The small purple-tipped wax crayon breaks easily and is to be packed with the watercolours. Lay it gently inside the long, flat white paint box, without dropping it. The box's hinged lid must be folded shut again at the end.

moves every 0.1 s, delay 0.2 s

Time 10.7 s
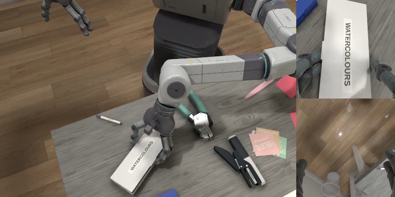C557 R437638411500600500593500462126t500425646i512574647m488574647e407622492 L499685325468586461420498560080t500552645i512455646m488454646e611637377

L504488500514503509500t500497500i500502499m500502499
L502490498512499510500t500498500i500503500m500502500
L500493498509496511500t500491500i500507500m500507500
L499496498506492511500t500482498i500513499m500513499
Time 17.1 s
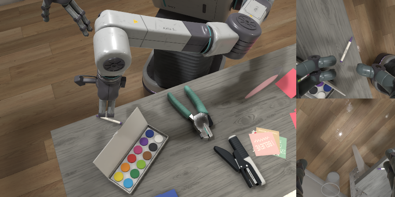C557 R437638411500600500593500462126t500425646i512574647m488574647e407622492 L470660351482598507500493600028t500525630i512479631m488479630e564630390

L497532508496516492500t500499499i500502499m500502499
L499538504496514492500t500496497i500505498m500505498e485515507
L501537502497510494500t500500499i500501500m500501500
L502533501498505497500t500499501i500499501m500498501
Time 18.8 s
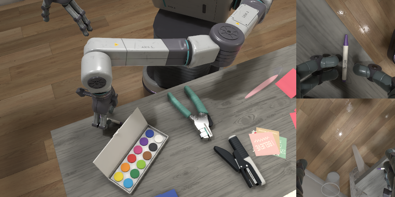C557 R437638411500600500593500462126t500425646i512574647m488574647e407622492 L468687354500600500534500594021t500520629i512482631m488481631e557641391

L503506498500500501500
L503508498
L502507500
L502506501
L502505501
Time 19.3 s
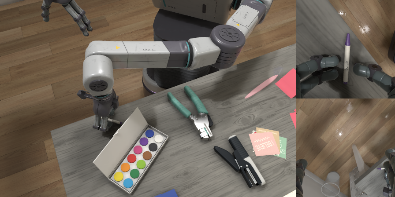C557 R437638411500600500593500462126t500425646i512574647m488574647e407622492 L468690353500600500534500594021t500520629i512482631m488481631e558642390

hold
hold
hold
Lt500495500i500505500m500505500
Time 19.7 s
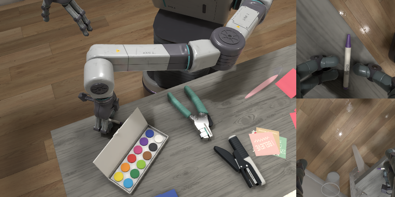C557 R437638411500600500593500462126t500425646i512574647m488574647e407622492 L468692353500600500534500594021t500520629i512482631m488481631e559643390

hold
Lt500495500i500505500m500505500
Lt500497500i500505500m500505500
Lt500497500i500505500m500505500
Lt500497500i500505500m500505500
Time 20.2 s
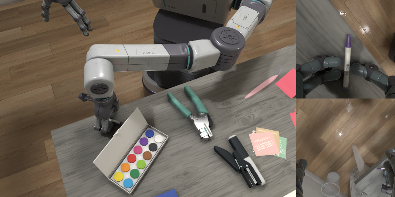C557 R437638411500600500593500462126t500425646i512574647m488574647e407622492 L468692353500600500534500594012t500515629i512486631m488486631e559643390

Lt500496500i500505500m500505500
Lt500499500i500505500m500505500
Lt500500499i500501499m500501499
L502500502t500498498i500502498m500502498
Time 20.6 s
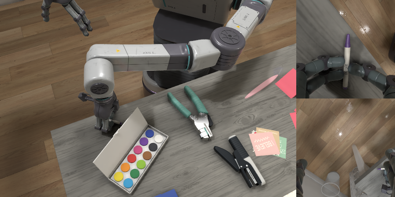C557 R437638411500600500593500462126t500425646i512574647m488574647e407622492 L468692353500600500534500594004t500512630i512491631m488491631e559643390

Lt500496497
L502499501i500502499m500502499
hold
Lt500497499
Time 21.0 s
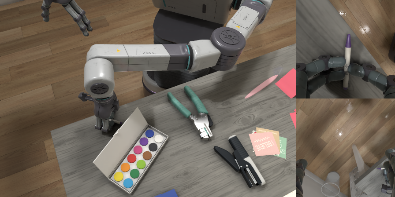C557 R437638411500600500593500462126t500425646i512574647m488574647e407622492 L469692353500600500534500594003t500512629i512492630m488492630e559643390

Li500503499
hold
hold
hold
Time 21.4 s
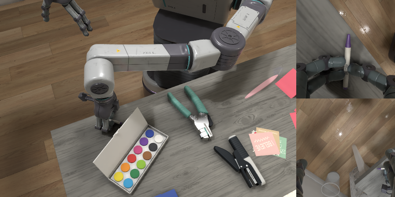C557 R437638411500600500593500462126t500425646i512574647m488574647e407622492 L469692353500600500534500594003t500511629i512492631m488492631e559643390

L502494501
L502490501
L501485501
L501481501
L501472502
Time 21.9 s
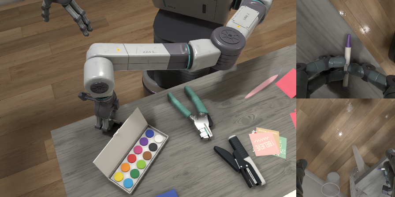C557 R437638411500600500593500462126t500425646i512574647m488574647e407622492 L469691353500600500534500594002t500511629i512492631m488492631e559643390

L502465502
L503461501
L503461501
L504461500
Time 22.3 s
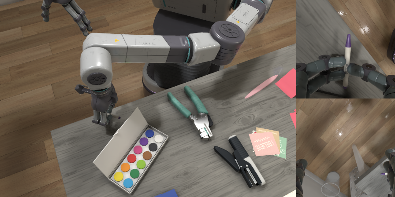C557 R437638411500600500593500462126t500425646i512574647m488574647e407622492 L468680353499600500534500594002t500511629i512492631m488492631e557638392

L505464499
L509473496500495500500
L512483493500489500500
L515491490501484500500e501496502
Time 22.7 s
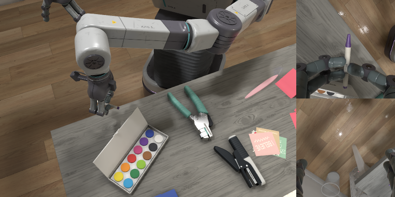C557 R437638411500600500593500462126t500425646i512574647m488574647e407622492 L469665353499600500534500594002t500511629i512492631m488492631e553631397

L516495489501481501500e504497497
L517497488501480501500e507500495
L518497487500481501500
L519500487500481501500
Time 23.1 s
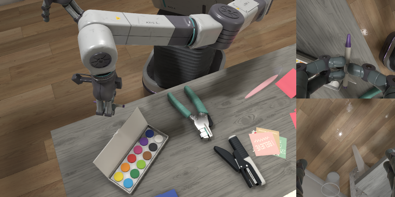C557 R437639411500600500593500462126t500425646i512574647m488574647e407623492 L474660348499600501513499599002t500511629i512492631m488492631e555628396

L518500487501481501500
L519499486501480501500
L518498487501480500500
L518499487501481500500
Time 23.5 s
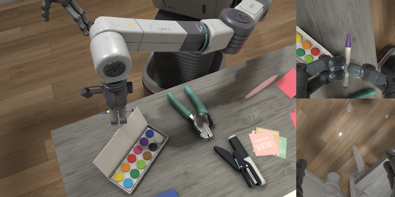C557 R437638411500600500593500462126t500425646i512574647m488574647e407623492 L480660342497600501485498599002t500511629i512492631m488492631e561628392

L518499487501481501500
L519499486501480501500
L519499487501480501500
L518500488501481501500
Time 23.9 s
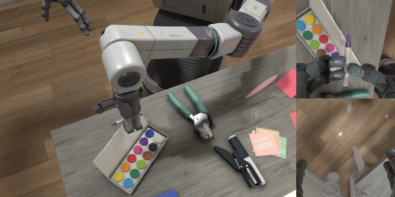C557 R437638411500600500593500462126t500425646i512574647m488574647e407623492 L487660336496600502458497591002t500511629i512492631m488492631e566629389

L518499487500481501500e505500497
L517500488500481500500e503499499
L516501489501481500500
L512506492501484501500
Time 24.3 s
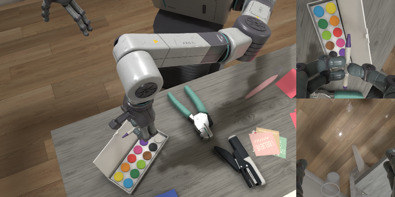C557 R437638411500600500593500462126t500425646i512574647m488574647e407622492 L494660330494600502434495575002t500511629i512492631m488492631e571629386

L510509493501487501500
L507515496500493500500
L504522499
L502526502501500500500
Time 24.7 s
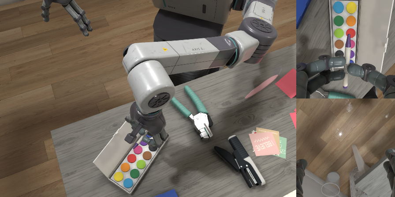C557 R437638411500600500593500462126t500425646i512574647m488574647e407622492 L498663325493600502418493557002t500511629i512492631m488492631e575630384

L500527503501500500500
L499527503
L499525503500500499500e495512500
L499524503e494510500
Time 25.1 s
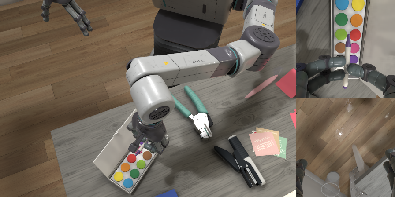C557 R437638411500600500593500462126t500425646i512574647m488574647e407622492 L499673325494600503417493555002t500511629i512492631m488492631e578636382

L499518503501500500500
L500512502
hold
hold
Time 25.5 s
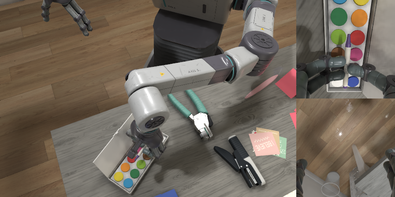C557 R437638411500600500593500462126t500425646i512574647m488574647e407622492 L498684326495600503417494555002t500511629i512492631m488492631e578640381

hold
hold
hold
L500503500500499500500
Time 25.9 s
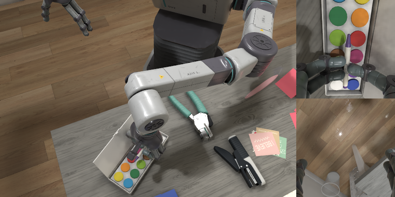C557 R437638411500600500593500462126t500425646i512574647m488574647e407622492 L497685326495600504417494555002t500511629i512492631m488492631e578640381

L499507500499498500500
L499507500
L501504500
L502504501
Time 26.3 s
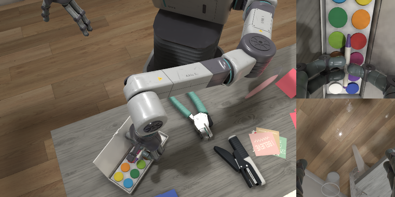C557 R437638411500600500593500462126t500425646i512574647m488574647e407622492 L497687325495600503416494554002t500511629i512492631m488492631e577641381

L502504502
hold
Lt500498499
Lt500499500i500501500m500501500
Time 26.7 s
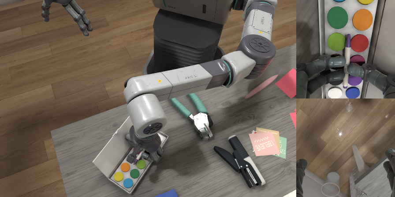C557 R437638411500600500593500462126t500425646i512574647m488574647e407622492 L497689325495600503416494554002t500511629i512492631m488492631e578642381

Lt500501500i500499500m500499500
L502499501t500502500i500498500m500498500
hold
Lt500501500i500497500m500497500
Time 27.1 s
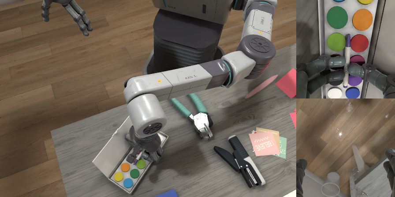C557 R437638411500600500593500462126t500425646i512574647m488574647e407622492 L497689325495600503416494554003t500512630i512492631m488492631e578642381

hold
Lt500499500i500497500
hold
hold
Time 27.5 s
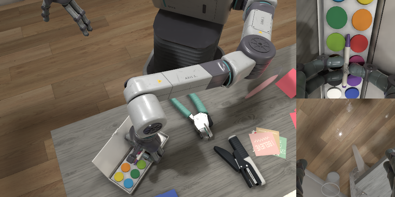C557 R437638411500600500593500462126t500425646i512574647m488574647e407622492 L497689325495600503416494554007t500513630i512490631m488489630e578643381

L502489501501500500500
L503478502501500501500t500503500i500496501m500497500
L502469506498501503500t500509500i500491500m500491500
L501467512496501506500t500503500i500498500m500498500
